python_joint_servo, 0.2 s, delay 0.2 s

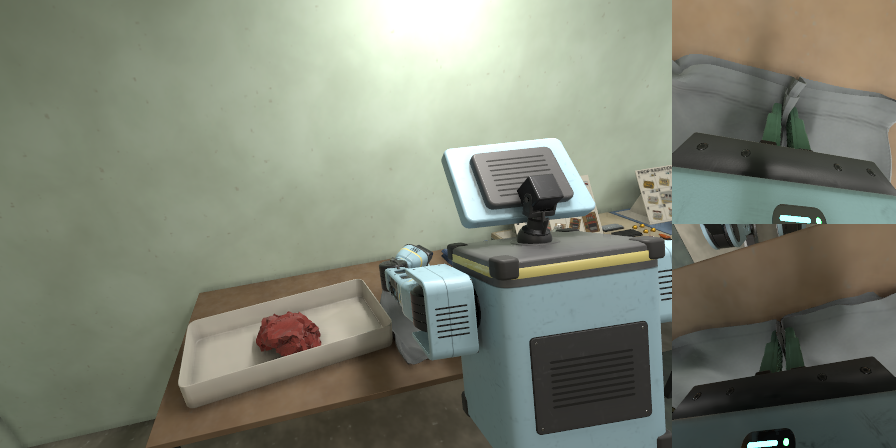R joints 84 4 -100 106 62 -87 101, 286 58 15, 0 0 -100, -8 100 0, 6. L joints 90 7 -89 48 61 -64 -127, 663 86 17, 33 3 -94, 8 -100 0, 9. Torso joints 463. Base. Camera -557 499 906, 92 -6 -40, -10 -99 -9
right.servo_j([1.462, 0.064, -1.744, 1.851, 1.086, -1.513, 1.762])
right.gripper.move(0.006)
left.servo_j([1.569, 0.119, -1.552, 0.842, 1.058, -1.118, -2.218])
left.gripper.move(0.009)
torso.move(0.463)
base.move(0.000, 0.000, 0.000)

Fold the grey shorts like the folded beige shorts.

right.servo_j([1.463, 0.064, -1.744, 1.852, 1.084, -1.514, 1.763])
right.gripper.move(0.005)
left.servo_j([1.584, 0.120, -1.586, 0.837, 1.096, -1.101, -2.220])
left.gripper.move(0.003)
torso.move(0.462)
